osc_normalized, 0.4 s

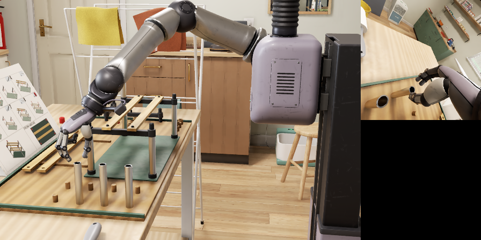R 545 167 140, 0 0 -100, 82 57 0, 28, tips 13 19 105, 20 60 105, 5 60 105, -8 34 56. Base. Camera 114 1261 556, 15 -95 -27, -99 -15 0

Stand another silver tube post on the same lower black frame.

[0.002, -0.005, -0.073, 0.001, 0.001, -0.007, 0.31, 0.000, 0.000, 0.000, 0.000, 0.000, 0.000, 0.000, 0.000, 0.000, 0.000, 0.000, 0.000, 0.000, 0.000, 0.000]
